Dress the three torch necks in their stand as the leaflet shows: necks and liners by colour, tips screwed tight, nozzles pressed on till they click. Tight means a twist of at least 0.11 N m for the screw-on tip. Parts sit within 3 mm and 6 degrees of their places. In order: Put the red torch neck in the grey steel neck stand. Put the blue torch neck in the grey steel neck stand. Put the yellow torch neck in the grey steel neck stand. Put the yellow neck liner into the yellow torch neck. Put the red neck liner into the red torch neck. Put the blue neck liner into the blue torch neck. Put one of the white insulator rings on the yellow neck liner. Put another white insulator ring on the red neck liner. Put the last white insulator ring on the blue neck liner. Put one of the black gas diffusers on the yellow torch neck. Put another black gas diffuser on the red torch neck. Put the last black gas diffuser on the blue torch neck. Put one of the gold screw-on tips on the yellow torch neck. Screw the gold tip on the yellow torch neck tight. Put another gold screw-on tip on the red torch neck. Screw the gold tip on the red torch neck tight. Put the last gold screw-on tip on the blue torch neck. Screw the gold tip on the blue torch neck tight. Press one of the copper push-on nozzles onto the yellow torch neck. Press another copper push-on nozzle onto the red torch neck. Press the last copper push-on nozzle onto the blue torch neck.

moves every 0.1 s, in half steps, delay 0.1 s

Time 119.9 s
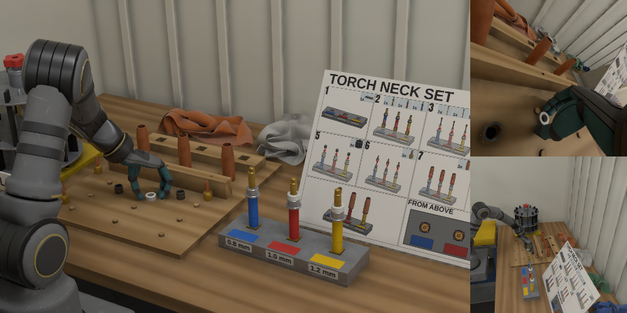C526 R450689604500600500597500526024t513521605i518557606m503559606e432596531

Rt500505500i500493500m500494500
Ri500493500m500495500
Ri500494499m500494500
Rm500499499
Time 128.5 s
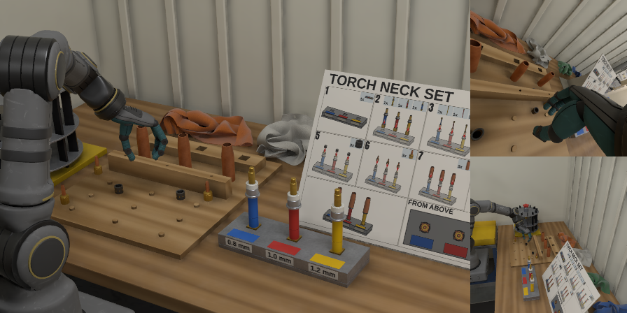C526 R445667604500600500597500525033t513517604i518562605m503561605e428591524

R426554548
R449540533
hold
hold
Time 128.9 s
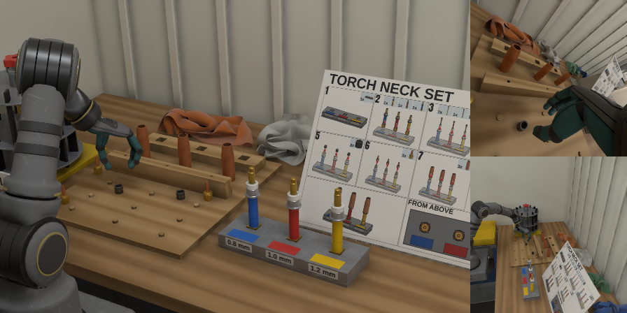C526 R434675611500600500597500525033t513517604i518562605m503561605e429595533

R497502503
hold
hold
hold
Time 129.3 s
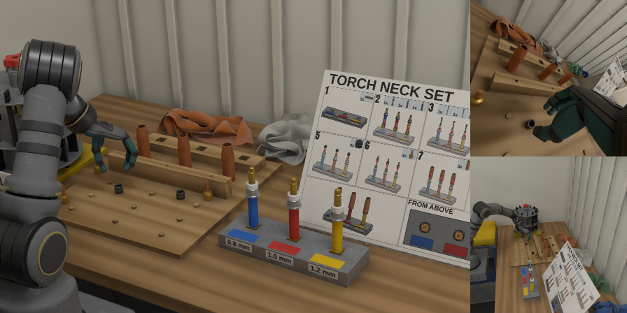C526 R432676612500600500597500526033t513517604i518562605m503561605e429596534

hold
hold
R503498497
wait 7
R502520501t500502500i499499500m501499500
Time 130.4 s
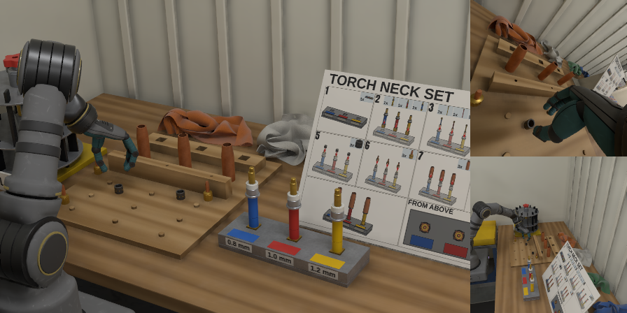C526 R433676612499600500597500526033t513517604i518562605m503561605e429596534

R502540501499500498500t500506499i499496499m501498499
R502556501t500501500i500499500m500499500
R502558499t500504500i500497500m500498500
R502552499t500499500i500500501m500500501
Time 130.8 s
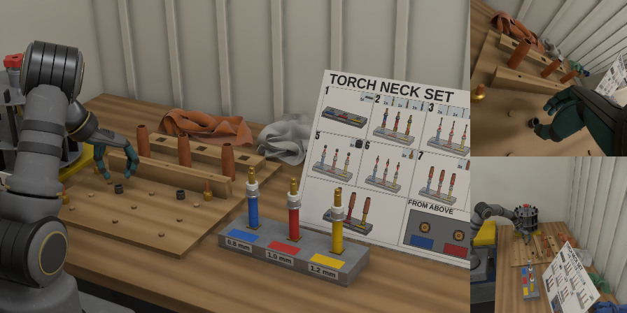C526 R433682612500600500597500526028t513520604i518560605m504560605e429598536

R502540499t500503500i500498500m500499500
R502526499t500499500i500501500m500501500
hold
Ri500501500
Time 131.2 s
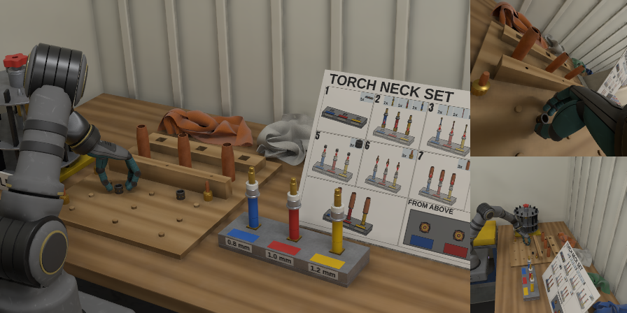C526 R433688612500600500597500526027t513520604i518560605m504560605e429600539

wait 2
Rt500502500i500497500m500497500
Rt500504500i500495500m500495500
Ri500495500m500495500
Rt500504500i500495500m500495500
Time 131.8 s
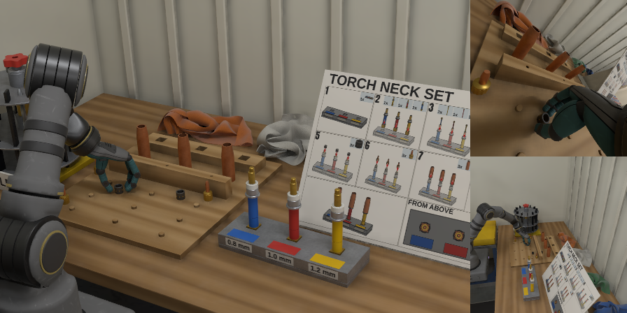C526 R433688612500600500597500526021t513522604i518556605m504556605e430600539

Rt500503500i500495500m500495500
Rt500503500i500495500m500495500
Rt500503500i500494500m500494500
Rt500499500i500496500m500494500
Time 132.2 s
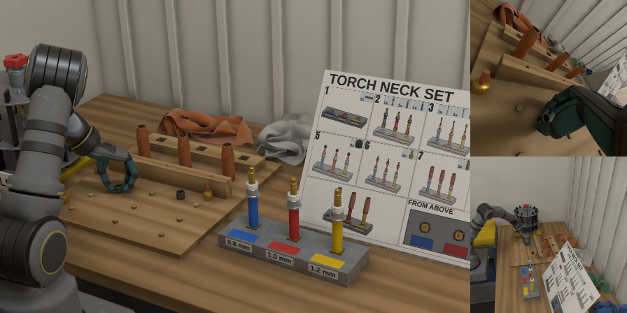C526 R433688612500600500597500526014t513525604i518551606m504551606e430600539

Rt499500500i500498499m500499499
Rt500506499i500497499m500499499
Rt501509498i500497499
Rt501509498i500497499
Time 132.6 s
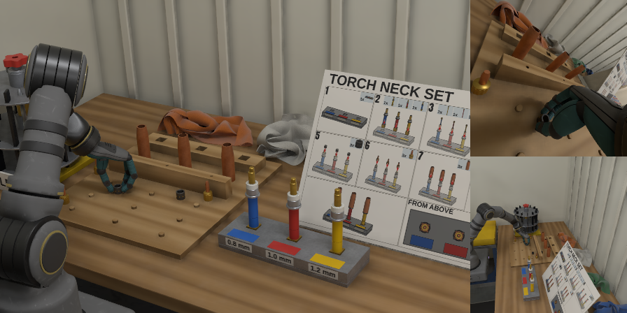C526 R433688612500600500597500526012t513525605i518550606m503550605e429600539

Rt501508498i499495498m500497499
hold
Rt500505499i500496499m500497499
R502498499i500496499
